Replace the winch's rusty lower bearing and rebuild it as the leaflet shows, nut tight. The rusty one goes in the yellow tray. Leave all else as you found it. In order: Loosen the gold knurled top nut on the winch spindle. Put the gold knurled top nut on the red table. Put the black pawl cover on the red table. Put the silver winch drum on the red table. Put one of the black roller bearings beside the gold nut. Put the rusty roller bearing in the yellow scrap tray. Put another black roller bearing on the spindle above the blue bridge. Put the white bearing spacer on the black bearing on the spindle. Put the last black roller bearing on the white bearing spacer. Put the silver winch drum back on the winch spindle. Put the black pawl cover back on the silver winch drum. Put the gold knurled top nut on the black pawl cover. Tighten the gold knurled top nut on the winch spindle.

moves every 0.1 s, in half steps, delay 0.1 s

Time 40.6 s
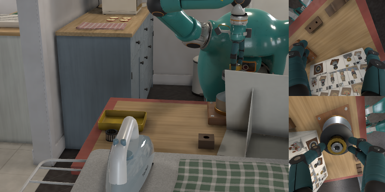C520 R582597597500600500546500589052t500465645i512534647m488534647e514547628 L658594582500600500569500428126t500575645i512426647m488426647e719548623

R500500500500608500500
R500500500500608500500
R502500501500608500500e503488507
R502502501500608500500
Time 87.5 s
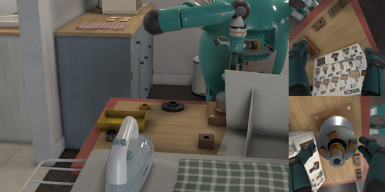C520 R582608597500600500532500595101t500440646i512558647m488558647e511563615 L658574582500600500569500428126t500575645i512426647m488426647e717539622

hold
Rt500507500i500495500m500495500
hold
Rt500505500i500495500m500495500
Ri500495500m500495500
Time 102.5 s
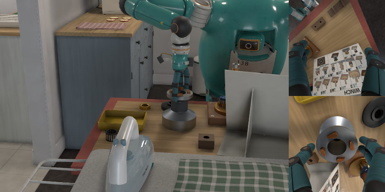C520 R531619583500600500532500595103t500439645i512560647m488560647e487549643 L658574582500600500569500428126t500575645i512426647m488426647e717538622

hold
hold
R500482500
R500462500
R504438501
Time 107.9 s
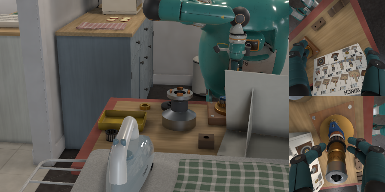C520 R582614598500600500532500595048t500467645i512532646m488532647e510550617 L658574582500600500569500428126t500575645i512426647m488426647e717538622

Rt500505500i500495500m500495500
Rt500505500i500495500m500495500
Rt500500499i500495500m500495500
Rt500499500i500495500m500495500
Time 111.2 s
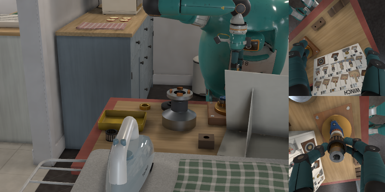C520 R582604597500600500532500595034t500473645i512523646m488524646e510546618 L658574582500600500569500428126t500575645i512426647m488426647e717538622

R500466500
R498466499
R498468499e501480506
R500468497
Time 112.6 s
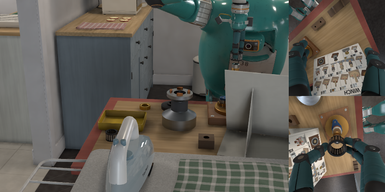C520 R582587597500600500532500595034t500473645i512523646m488524646e511538619 L658574582500600500569500428126t500575645i512426647m488426647e717539622

R464498509
R440496516
R422496520
R418500523e440498568
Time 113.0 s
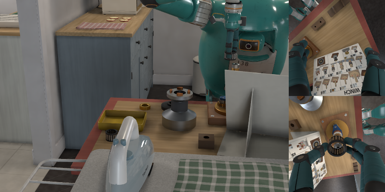C520 R574587599500600500532500595034t500473645i512523646m488524646e505539625 L658574582500600500569500428126t500575645i512426647m488426647e717539622

R421508522e443496573
R422516523e447502575
R424526524
R423524522
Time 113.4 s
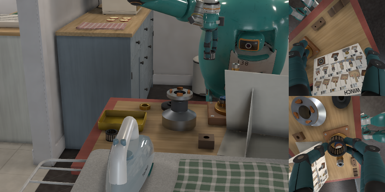C520 R557589604500600500532500595034t500473645i512523646m488524646e492539640 L658574582500600500569500428126t500575645i512426647m488426647e717539622

R422524520
R419524521
R417524520
R422524520
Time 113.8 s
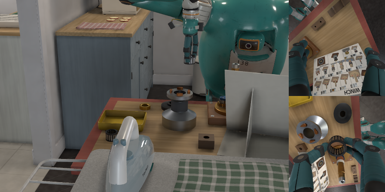C520 R539594609500600500532500595034t500473645i512523646m488524646e483540658 L658574582500600500569500428126t500575645i512426647m488426647e717538622

R421524522
R421526522
R422528523
R422526523
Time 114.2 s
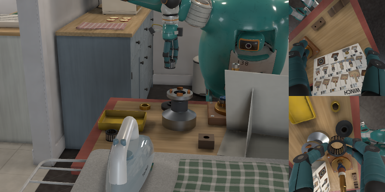C520 R522600613500600500532500595034t500473645i512523646m488524646e480539676 L658574582500600500569500428126t500575645i512426647m488426647e717538622

R418524523e503498558
R421524522
R422526520
R426536521
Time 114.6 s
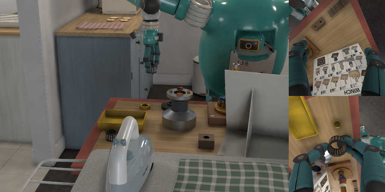C520 R504606618500600500532500595034t500473645i512523646m488524646e481538688 L658574582500600500569500428126t500575645i512426647m488426647e717538622

R434544520
R440552516
R442558513
R445562512
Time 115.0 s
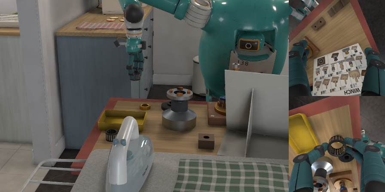C520 R489615622500600500532500595034t500473645i512523646m488524646e482537694 L658574582500600500569500428126t500575645i512426647m488426647e717538622

R452566512
R471572509
R489578505
R499566502
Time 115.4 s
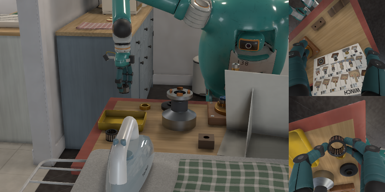C520 R479630625500600500532500595034t500473645i512523646m488524646e481537691 L658574582500600500569500428126t500575645i512426647m488426647e717538622

R502548501
R502524501
R500506500
R500500500
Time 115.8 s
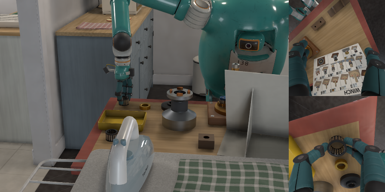C520 R479641625500600500532500595034t500473645i512523646m488524646e480539685 L658574582500600500569500428126t500575645i512426647m488426647e717538622

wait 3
R502502501
R502504501
R500504500
R500504500
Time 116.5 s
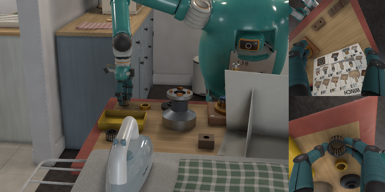C520 R479642625500600500532500595034t500473645i512523646m488524646e480539685 L658574582500600500569500428126t500575645i512426647m488426647e717538622

R500504500
R500504500
R500504500
R500504500
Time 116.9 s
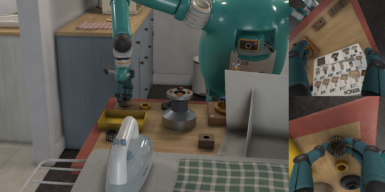C520 R479643625500600500532500595034t500473645i512523646m488524646e480539684 L658574582500600500569500428126t500575645i512426647m488426647e717538622

R500504500
R500504500
R500504500
R501504498
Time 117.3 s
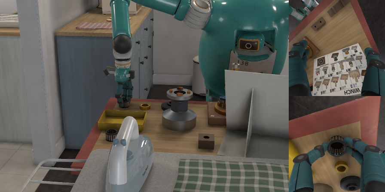C520 R479644625500600500532500595034t500473645i512523646m488524646e480540684 L658574582500600500569500428126t500575645i512426647m488426647e717538622

R501504498
R501504498
R500500500
hold
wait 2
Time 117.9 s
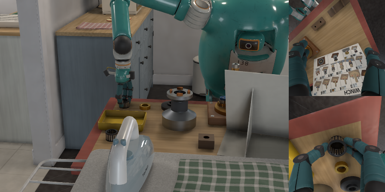C520 R479644625500600500532500595035t500472645i512524646m488525646e480540683 L658574582500600500569500428126t500575645i512426647m488426647e717538622

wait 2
Rt500510498i500494499m500492498
Rt500503499i500498499m500497499
Rt500499500i500501500m500501500
Rt500498500i500502500m500502500
Rt500497500i500503500m500503500
Rt500496500i500504500m500504500
Rt500491500i500510500m500510500
Rt500493500m500508500
Rm500506500
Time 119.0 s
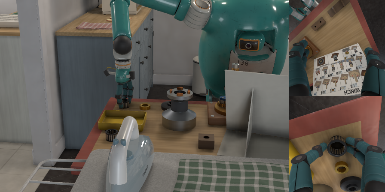C520 R479644625500600500532500595046t500467645i512530646m488530647e480540683 L658574582500600500569500428126t500575645i512426647m488426647e717538622

hold
hold
hold
R500484500
R500464500
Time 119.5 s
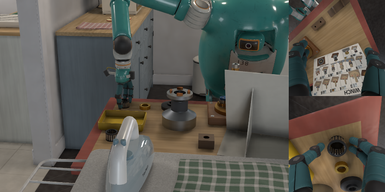C520 R479644625500600500532500595056t500463645i512536646m488536647e480540683 L658574582500600500569500428126t500575645i512426647m488426647e717538622

R500444500
R503432500
R525440496499500494500
R550452491497500490500
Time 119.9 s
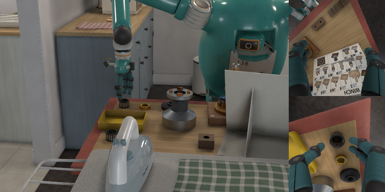C520 R479633625500600500532500595056t500463645i512536646m488536647e481537689 L658574582500600500569500428126t500575645i512426647m488426647e717538622

R562458492496500488500
R565460492496500488500
R562460492496500488500
R562460492496500488500e501506513
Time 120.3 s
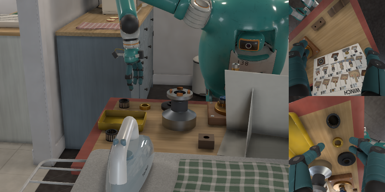C520 R492623623508600497532500595056t500463645i512536646m488536647e482536693 L658574582500600500569500428126t500575645i512426647m488426647e717538622

R562460492496500488500
R563458491495500487500
R563458491495500487500
R563458491496500488500
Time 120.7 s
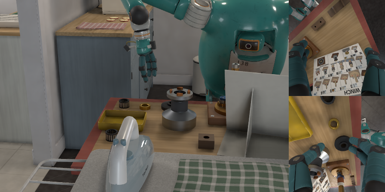C520 R506614621517598494532501595056t500463645i512536646m488536647e483537696 L658574582500600500569500428126t500575645i512426647m488426647e717539622

R562458492496500488500
R562462492496500488500
R564474486496500488500
R567486479496500488500
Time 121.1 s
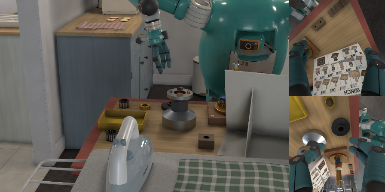C520 R520605620525596491532500595056t500463645i512536646m488536647e482537695 L658574582500600500569500428126t500575645i512426647m488426647e717539622

R567496474495500487500
R566502473495500487500
R566502473496500488500
R569502473496500488500
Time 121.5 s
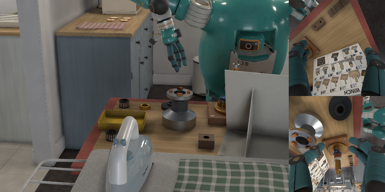C520 R535603615534593488533500595056t500463645i512536646m488536647e481538687 L658574582500600500569500428126t500575645i512426647m488426647e717539622

R567502474496500488500
R567502474496500488500
R569502473495500489500
R569504473495500489500
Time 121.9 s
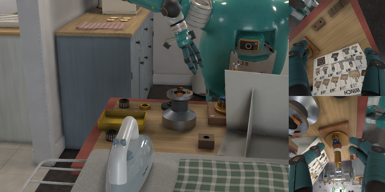C520 R550603609542590486533500595056t500463645i512536646m488536647e480540675 L658574582500600500569500428126t500575645i512426647m488426647e717539622

R570510474495500489500
R569516475496500492500
R566528476e516512426
R563536476e522516420
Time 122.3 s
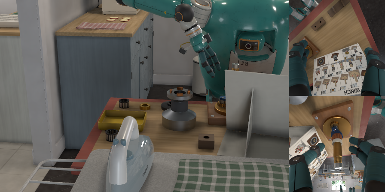C520 R566606603548586484532500595056t500463645i512536646m488536647e482543661 L658574582500600500569500428126t500575645i512426647m488426647e717539622

R563536476
R558536480
R536532487
R513532495
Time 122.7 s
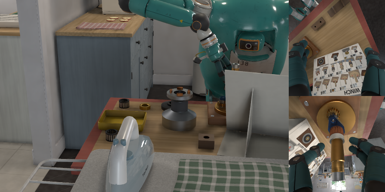C520 R579613598548586483532500595056t500463645i512536646m488536647e487548644 L658574582500600500569500428126t500575645i512426647m488426647e717538622

R500520500
hold
hold
hold
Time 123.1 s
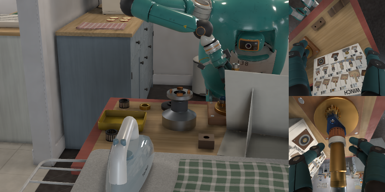C520 R581618598548586483532500595056t500463645i512536646m488536647e488550641 L658574582500600500569500428126t500575645i512426647m488426647e717538622

R500502500
R500504500
R502506501
R502510501
R500512500
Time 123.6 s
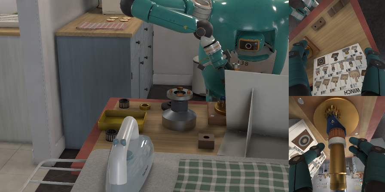C520 R581619598548586483532500595056t500463645i512536646m488536647e488550641 L658574582500600500569500428126t500575645i512426647m488426647e717538622

R500512500
R500512500
R499510502
R498510499
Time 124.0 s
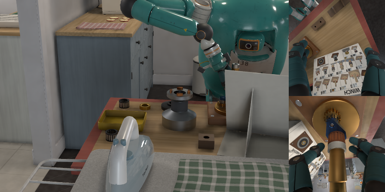C520 R581622598548586483532500595056t500463645i512536646m488536647e489551640 L658574582500600500569500428126t500575645i512426647m488426647e717538622

R501510498
R501510498
R500508500
hold
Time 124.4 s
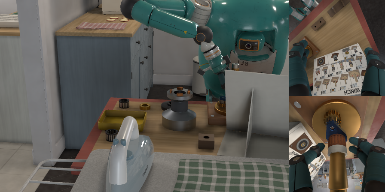C520 R581624597548586483532500595056t500463645i512536646m488536647e489552639 L658574582500600500569500428126t500575645i512426647m488426647e717538622

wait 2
Rt500505500i500495500m500495500
R500502500
Rt500505500m500495500
Rt500505500i500496500m500495500
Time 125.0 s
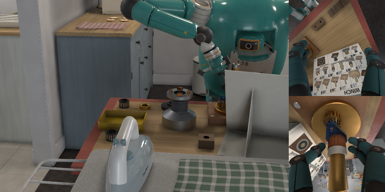C520 R581624598548586483532500595050t500466645i512533646m488533647e489553639 L658574582500600500569500428126t500575645i512426647m488426647e717538622

Rt500505500i500496500m500495500
Rt500505500i500496500m500495500
Rt500505500i500496500m500495500
Rt500505500i500496500m500495500
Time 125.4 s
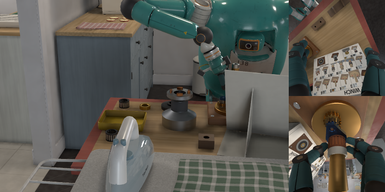C520 R581624598548586483532500595039t500471645i512528646m488528647e489553639 L658574582500600500569500428126t500575645i512426647m488426647e717538622

Rt500499500i500496500m500499500
Rt500503499i500499500m500498499
R502500501t500509497i500496499m500494498
Rt500514496i500493498m500490497
Rt500514496i500491498
Rt500514496m500490498
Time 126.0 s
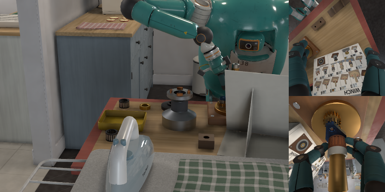C520 R581624598548586483533500595035t500474645i512526646m488525646e489553639 L658574582500600500569500428126t500575645i512426647m488426647e717538622

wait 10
R499498502
R499496502
R499492502
R499488502
R499488502
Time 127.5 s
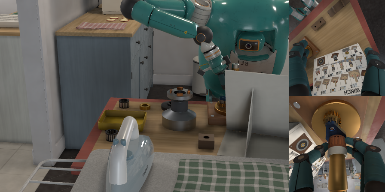C520 R581623598548586483532500595034t500474645i512525646m488525647e489552639 L658574582500600500569500428126t500575645i512426647m488426647e717538622

R500488503
R502488501
R500488500
R500488500
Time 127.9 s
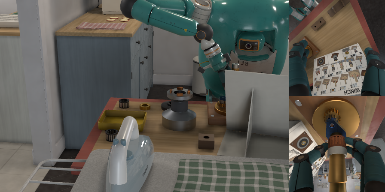C520 R581621598548586483532500595034t500474645i512525646m488525647e489551640 L658574582500600500569500428126t500575645i512426647m488426647e717538622

R499486502
R499488502
R499492502
R500494503
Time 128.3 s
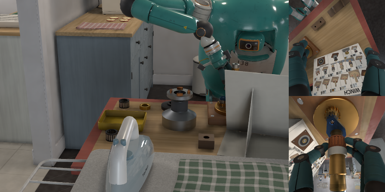C520 R581619598548586483532500595034t500474645i512525646m488525647e488550641 L658574582500600500569500428126t500575645i512426647m488426647e717538622

hold
hold
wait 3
R500494500
R500488500
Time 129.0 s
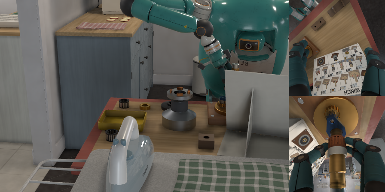C520 R581618598548586483532500595034t500474645i512525646m488525647e488550641 L658574582500600500569500428126t500575645i512426647m488426647e717538622

R502482501
R502480501
R500480500
R500480500
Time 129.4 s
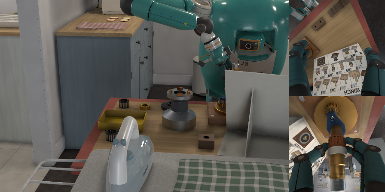C520 R581615598548586483532500595034t500474645i512525646m488525647e488549641 L658574582500600500569500428126t500575645i512426647m488426647e717538622

R499478502
R499478502
R502478501
R502478501
